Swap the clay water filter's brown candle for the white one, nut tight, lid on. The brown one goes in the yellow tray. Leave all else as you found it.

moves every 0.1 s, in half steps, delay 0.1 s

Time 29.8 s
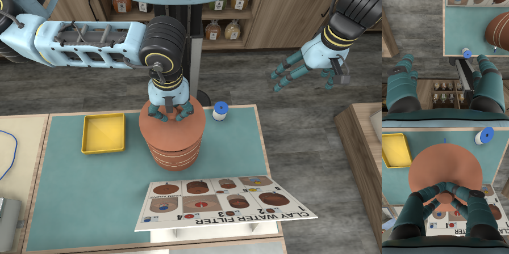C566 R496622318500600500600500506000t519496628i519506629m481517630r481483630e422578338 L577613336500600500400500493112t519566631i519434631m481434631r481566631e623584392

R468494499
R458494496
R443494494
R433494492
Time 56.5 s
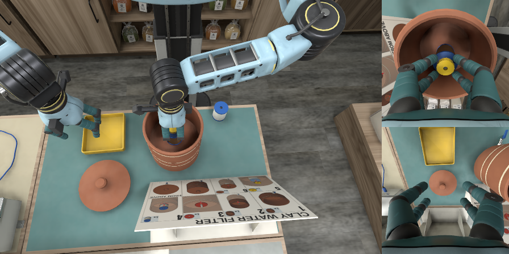C566 R438632310500600500600500506063t518461631i519539631m481539631r481460631e384578365 L497645317500600500513500599027t519521631i519479631m481479631r481522631e568580344

L501500503499610502500
L501500503500580500500
L502500501500546500500
hold
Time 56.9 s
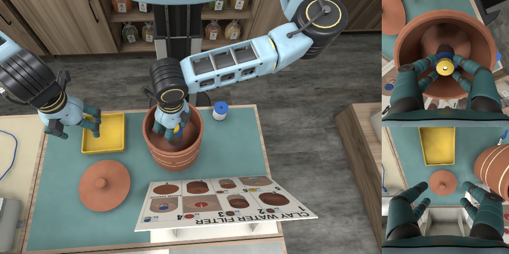C566 R438632310500600500600500506063t518461631i519539631m481539631r481460631e384578365 L496645317500600500565500576027t519521631i519479631m481479631r481522631e568579344

hold
Lt500496500i500505500m500504500r500496500
L503498503
Lt500496500i500505500m500504500
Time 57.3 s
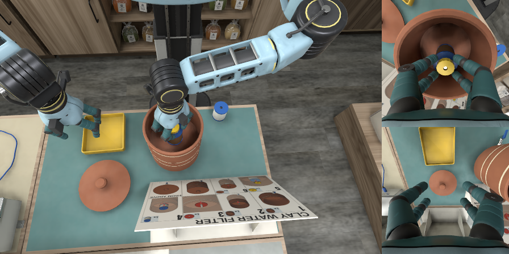C566 R438632310500600500600500506063t518461631i519539631m481539631r481460631e384578365 L496645317500600500569500572022t519519631i519481631m481480631r481520631e568579344

Lt500496500i500505500m500504500r500496500
Lt500496500i500505500m500504500r500496500
Lt500496500i500500499m500504500r500496500
Lt500498500i500500499m500504500r500496500
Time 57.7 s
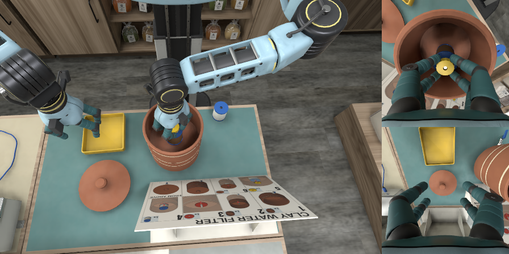C566 R438632310500600500600500506063t518461631i519539631m481539631r481460631e384578365 L496645317500600500569500572014t519514631i519484631m481485631r481515631e568579344

Lt500501500m500502500r500501500
Lt500496499i500509498m500505498r500495499
Lt500493497i500514496m500510496r500490496
Lt500492497m500511496
Lm500510496r500490496
Lt499493498i500511496m500510496
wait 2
L503498503500478500500
